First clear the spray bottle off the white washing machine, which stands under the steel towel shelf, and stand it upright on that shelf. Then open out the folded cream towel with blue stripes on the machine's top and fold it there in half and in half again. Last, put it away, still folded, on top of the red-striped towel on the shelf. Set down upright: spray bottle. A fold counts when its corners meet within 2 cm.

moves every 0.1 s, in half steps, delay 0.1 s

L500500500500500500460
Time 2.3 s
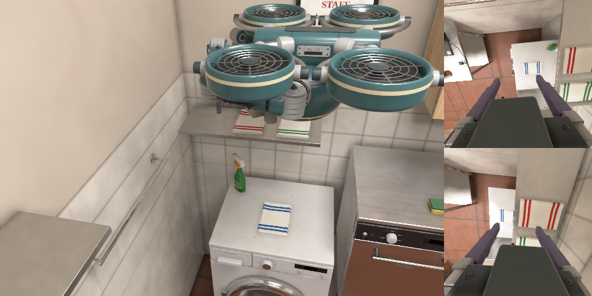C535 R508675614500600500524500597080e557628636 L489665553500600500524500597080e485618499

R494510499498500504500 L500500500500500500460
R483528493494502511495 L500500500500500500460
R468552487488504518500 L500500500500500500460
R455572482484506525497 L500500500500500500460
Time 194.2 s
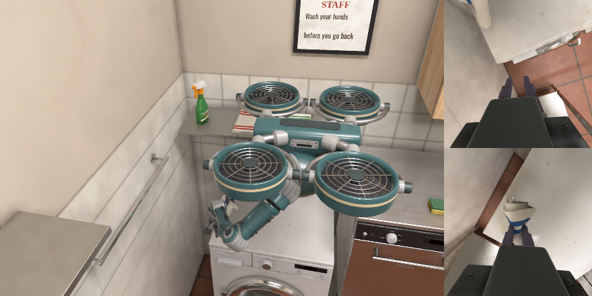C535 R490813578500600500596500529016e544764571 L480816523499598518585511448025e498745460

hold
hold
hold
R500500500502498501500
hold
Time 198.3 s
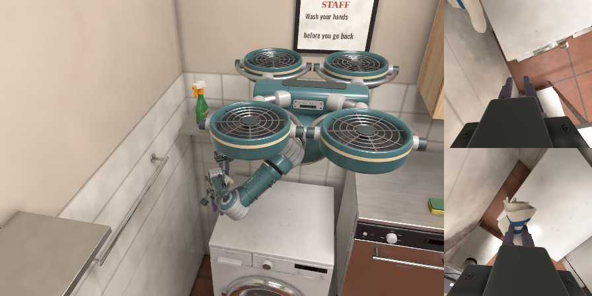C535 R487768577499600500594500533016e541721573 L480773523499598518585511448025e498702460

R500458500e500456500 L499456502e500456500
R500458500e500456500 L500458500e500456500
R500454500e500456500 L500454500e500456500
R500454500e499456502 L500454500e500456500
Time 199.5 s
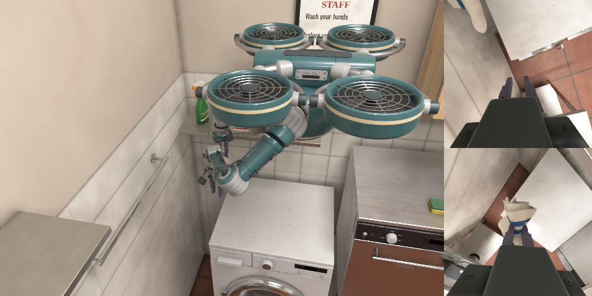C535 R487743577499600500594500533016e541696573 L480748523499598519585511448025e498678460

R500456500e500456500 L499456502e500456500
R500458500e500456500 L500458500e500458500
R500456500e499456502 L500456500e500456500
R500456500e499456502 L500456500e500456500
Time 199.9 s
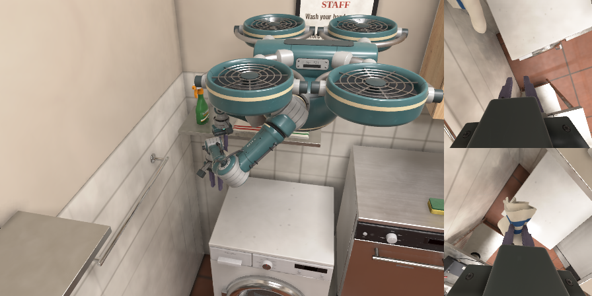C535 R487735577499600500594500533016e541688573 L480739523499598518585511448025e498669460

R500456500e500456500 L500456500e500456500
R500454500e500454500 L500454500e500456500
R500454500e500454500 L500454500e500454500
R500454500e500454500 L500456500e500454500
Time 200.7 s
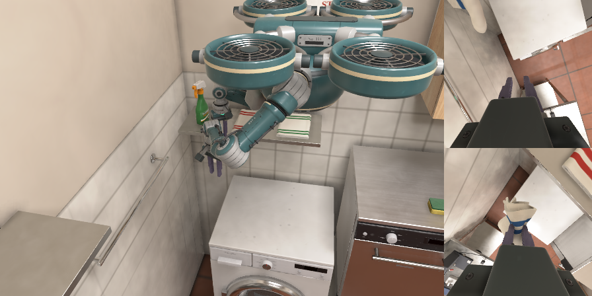C535 R487717577499600500594500533016e541669573 L480721523499598518585511448025e498651460

R502478501e502472501 L500478500e502474501
R500484500e500484500 L500484500e500484500
hold
hold
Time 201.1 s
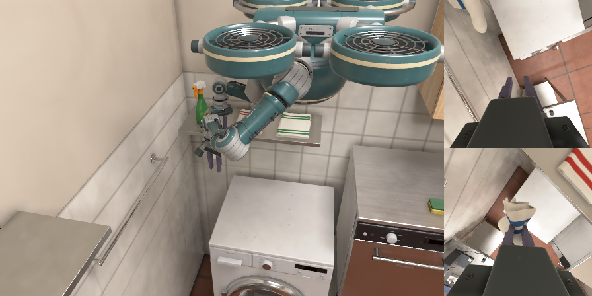C535 R487712577500600500594500533016e541663573 L480716523499598518585511448025e498645460

R500498500
hold
hold
hold
R500494500 L500496500
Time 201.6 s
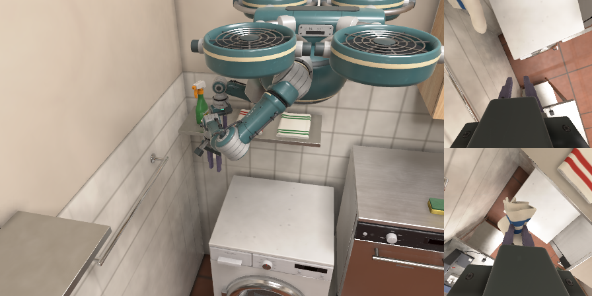C535 R487712577499600500594500533016e541663573 L480716523499598518585511448025e498645460

R500482500e499482502 L500482500e500482500
R500466500e499464502 L500466500e500464500
R500456500e500452500 L500456500e500454500
R500458500e500456500 L501460498e500458500
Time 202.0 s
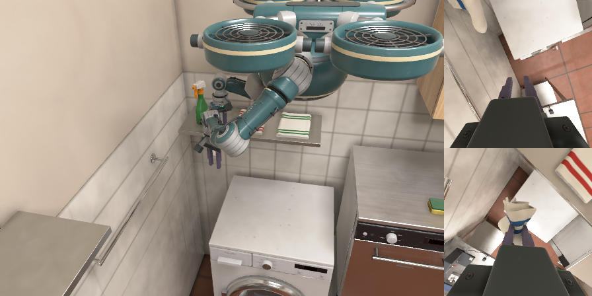C535 R487706577499600500594500533016e541658573 L480710523499598518585511448025e498640460

R500470500e500468500 L500470500e500468500
L500486500
hold
hold
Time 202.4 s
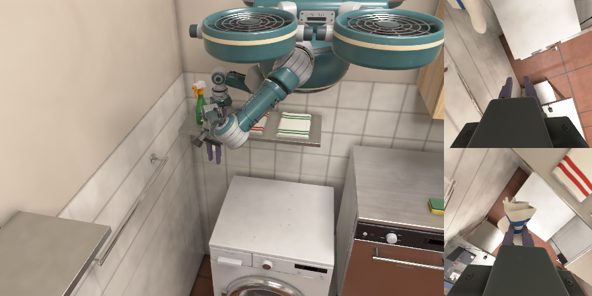C535 R487702577499600500594500533016e541654573 L480707523499598518585511448025e498635460

hold
R500498500
hold
hold
hold
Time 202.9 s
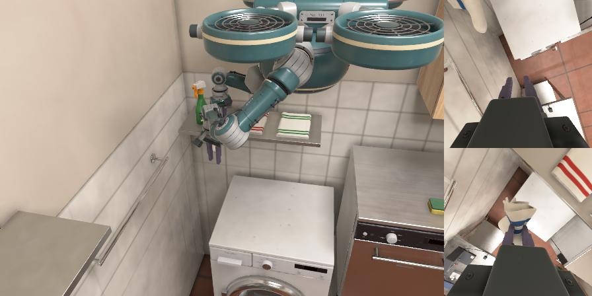C535 R487702577499600500594500533016e541654573 L480707523499598518585511448025e498636460

R509498509500492500500
R519496519499482502500
R531496531499472502500
R541496538499464502500
R545496543499460502500
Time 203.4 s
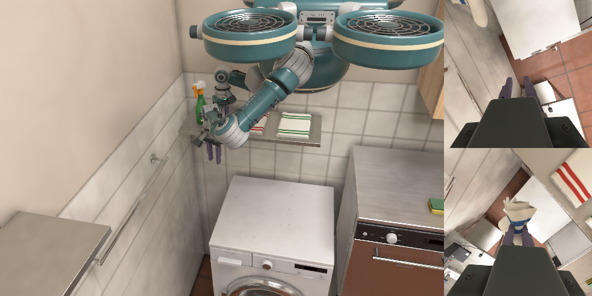C535 R491701582498600500589502545016e547656577 L480707523499598518585511448025e498635460

R548496547499458502500
R546498553501458503500
R545498559502458501500
R545500568501458498500
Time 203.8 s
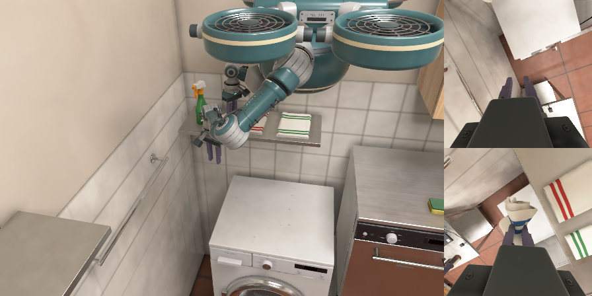C535 R500701591496600499573503569016e556657587 L480707523499598519585511448025e498635460

R545500580501460498500
R546500587501460498500
R545500588502460496500
R544502590502458496500
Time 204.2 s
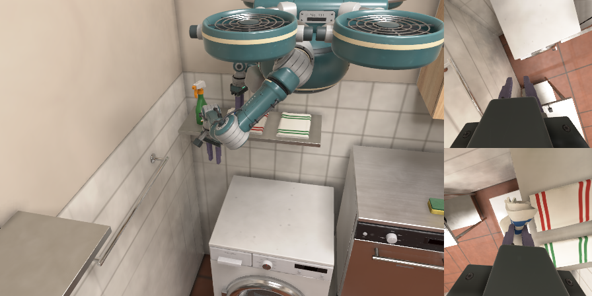C535 R509701607498600499551502586015e564654599 L480707523499598519585511448025e498635460

R542504589502460496500
R538514580503464499500
R532528567503472499500
R521544553503484499500
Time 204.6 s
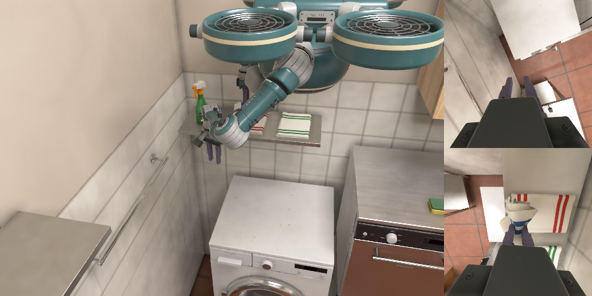C535 R517703624500600499528501596015e570650608 L480707523499598519585511448025e498635460

R514554542504494497500
R511554538508498498500
R510548540510498499500
R509542542514498499500
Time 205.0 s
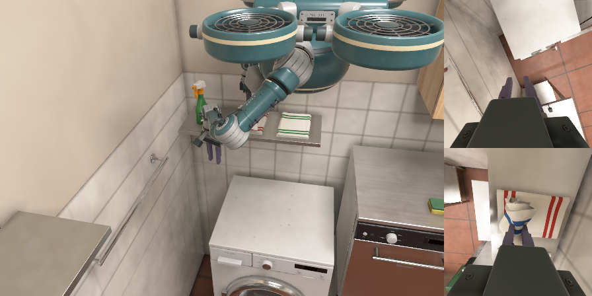C535 R520712632501600501524499597015e570649609 L480707523499598518585511448025e498635460

R508538539515500497500
R508528532515500497500
R506520522513500498500
R503510511
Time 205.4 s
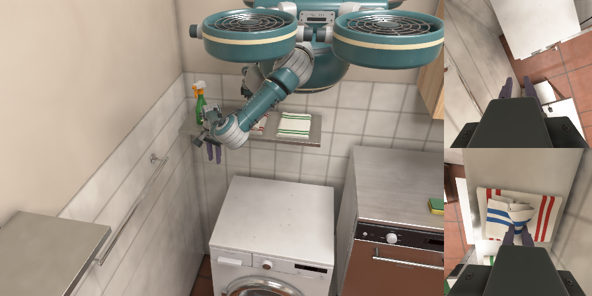C535 R521720640503599511523489597015e568649609 L480707523499598518585511448025e498635460

hold
hold
hold
R502502505506500497500
R501506510512500495500
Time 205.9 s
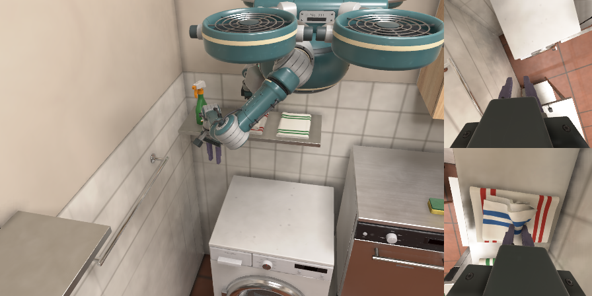C535 R522721641503599513523486596015e568649609 L480707523499598518585511448025e498635460

R502510513515500497500
R503512511515500497500
R502512505
R499512497
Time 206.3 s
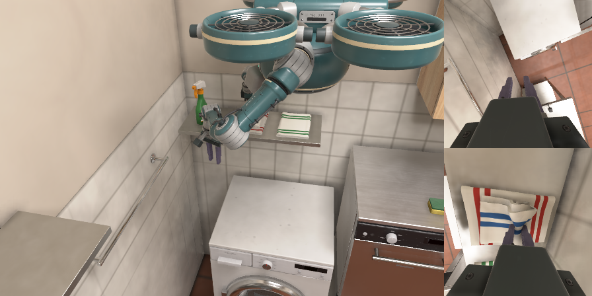C535 R522723643505598521523478595015e568650608 L480707523499598518585511448025e498635460

R497512494496500503500
R499514493491500504500
R498512495485500503500
R499510497482500504500
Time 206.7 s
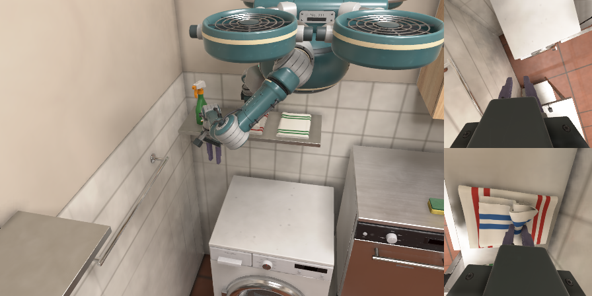C535 R522725642505598520523480595015e567650607 L480707523499598518585511448025e498635460

hold
R500502500495500502500
hold
hold
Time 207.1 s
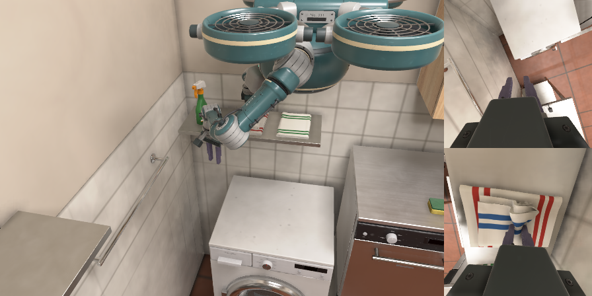C535 R522726642503599512523488596015e566650608 L480707523499598518585511448025e498635460

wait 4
R501502498495500502500
R499504497489500503510
R498504499486500504506
R500502500486500504511
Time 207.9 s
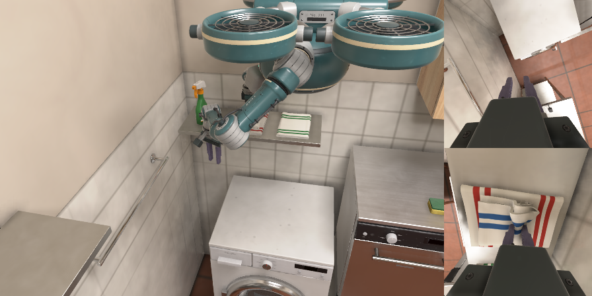C535 R522727642502600508523492597017e565649609 L480707523499598518585511448025e498635460

R501502503
R503502504497500501508
R502502505
R503500506
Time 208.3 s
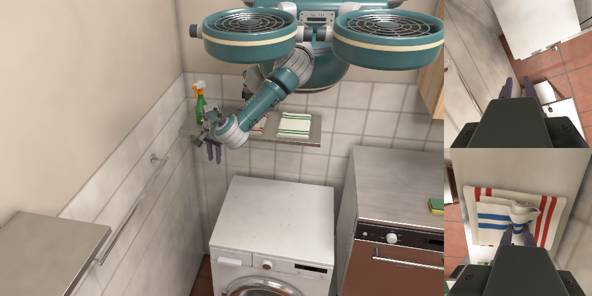C535 R522727642501600503524497597030e564648610 L480707523499598518585511448025e498635460

R502500508
hold
R500500504
R501500503
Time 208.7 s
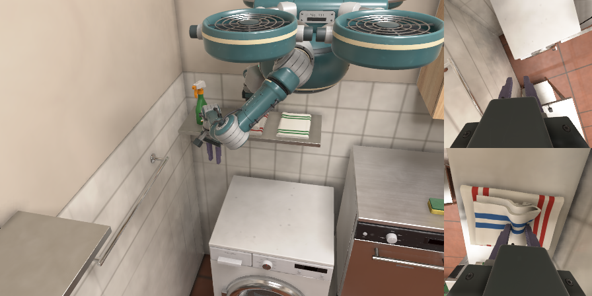C535 R522727644501600503524497597032e564648611 L480707523499598518585511448025e498635460

hold
hold
hold
R500502500495500502500
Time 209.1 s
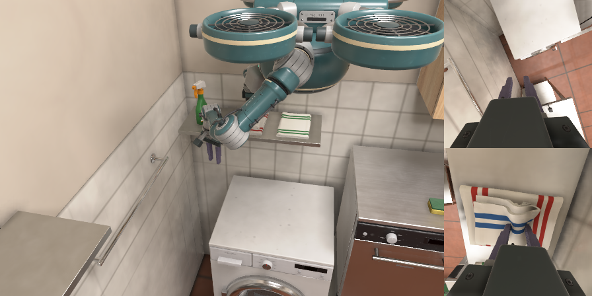C535 R522727644501600503524497597032e564648611 L480707523499598518585511448025e498635460

R500504500490500501506
R500504500492500502500
hold
hold
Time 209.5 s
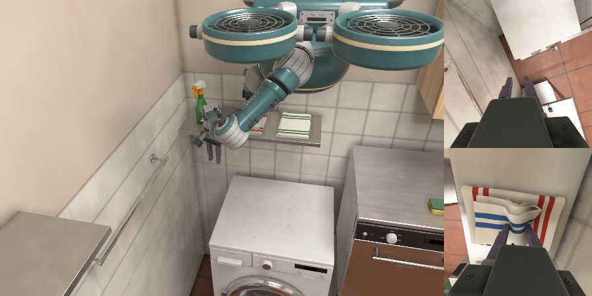C535 R522727644499600498524502597038e562647612 L480707523499598518585511448025e498635460

hold
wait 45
R500500500498500499505
R501500503
R502500505500500500508
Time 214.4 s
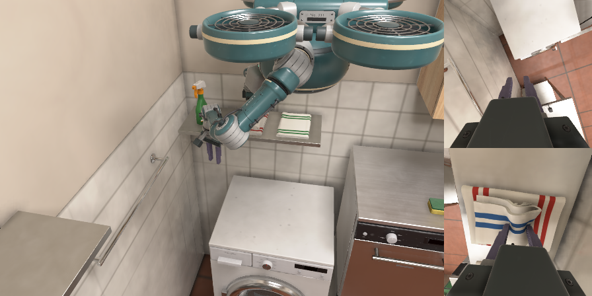C535 R522727644500600497524502597038e562647612 L480707523499598518585511448025e498635460

R502502505
R502502505
R502500505
R500500504
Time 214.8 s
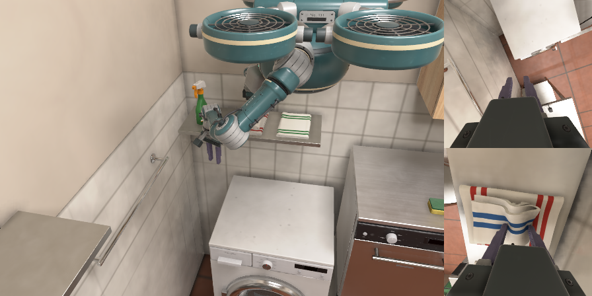C535 R523728645500600498524502597046e562647612 L480707523499598518585511448025e498635460

hold
hold
hold
R500502500497500501500
R500502500495500502505
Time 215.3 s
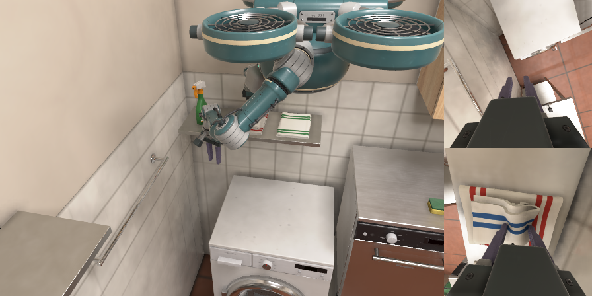C535 R523728645500600498524502597046e561647613 L480707523499598518585511448025e498635460

R500502500
R500502500497500501511
R501502503
R502500505500500500507
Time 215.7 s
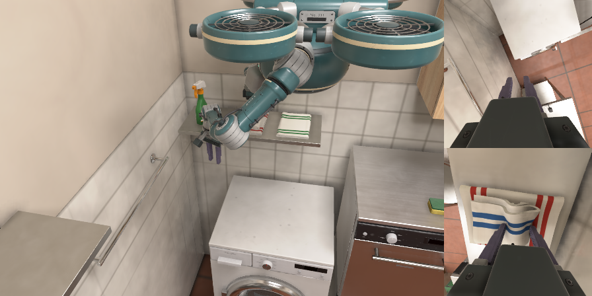C535 R523728646499600495523505597057e560646613 L480707523499598518585511448025e498635460

R503500506
R503500506
R502500505503500499500
R500500504
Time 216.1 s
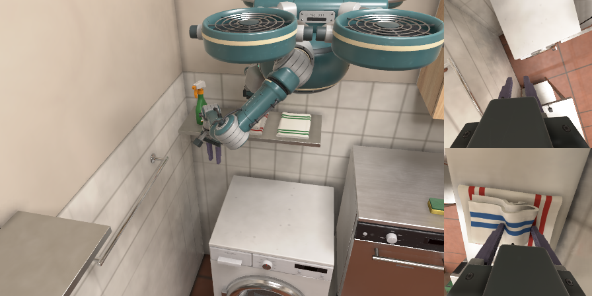C535 R523728647499600495524505597060e560646614 L480707523499598518585511448025e498635460

R501502503
hold
hold
hold
R500494500
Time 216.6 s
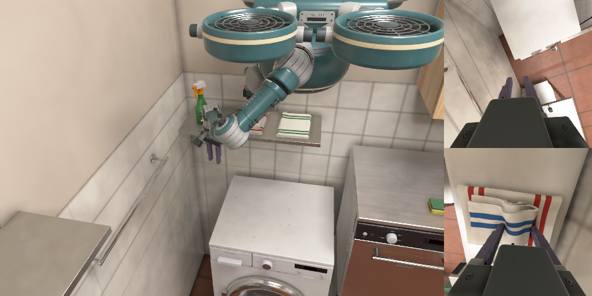C535 R523728647499600496524504597060e560646614 L480707523499598518585511448025e498635460

R500486500503500499500
R500472500505500498500
R499460502505500498494
R497448501508500498500
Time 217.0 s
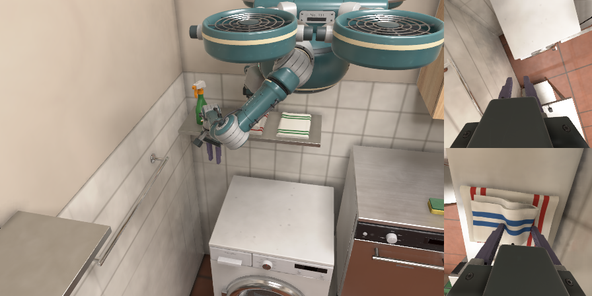C535 R523724647500600498523502597060e562646614 L480707523499598518585511448025e498635460

R493442501514500496488
R488446500516500495500
R486458501514500496500
R491478500
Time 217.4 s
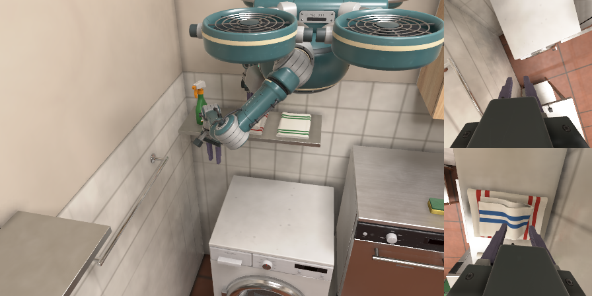C535 R521713647502600509524491597048e567645614 L480707523499598518585511448025e498635460

R496492500503500499500
hold
hold
hold
R497502496500508500500
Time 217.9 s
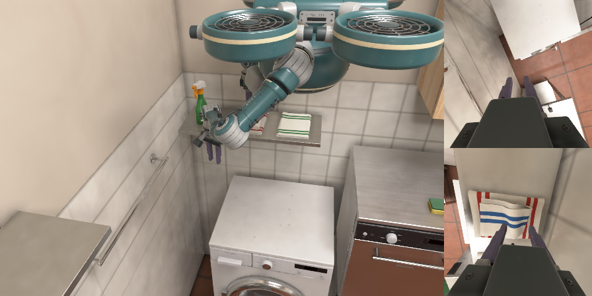C535 R521712647503599510524490597048e567645614 L480707523499598518585511448025e498635460

R493502492501516498500
R487502486501528498500
R484504484501536498503
R483504481502540496500
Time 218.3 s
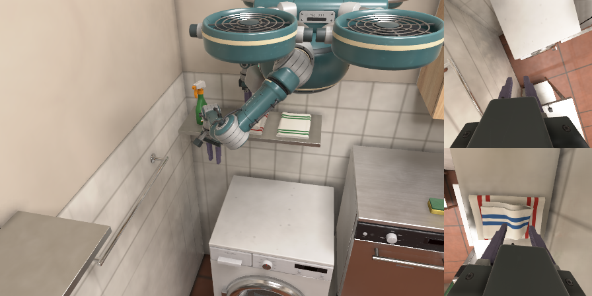C535 R519712646504599510533489594048e565646613 L480707523499598518585511448025e498635460

R485504482502540496500
R483504481502540496500
R482506483502542496500
R480504482502542496500
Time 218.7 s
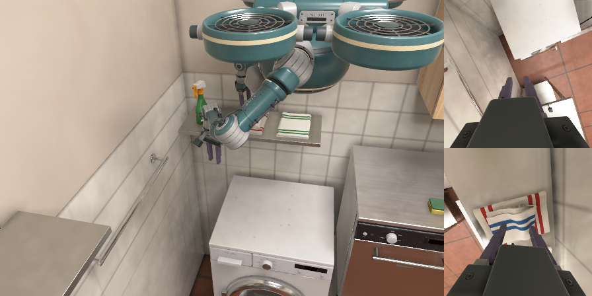C535 R515713642510599509560487579051e557648609 L480707523499598518585511448025e498635460

R483504481502542496500
R484504480502540496500
R484504480502540496500
R481504481501540498503
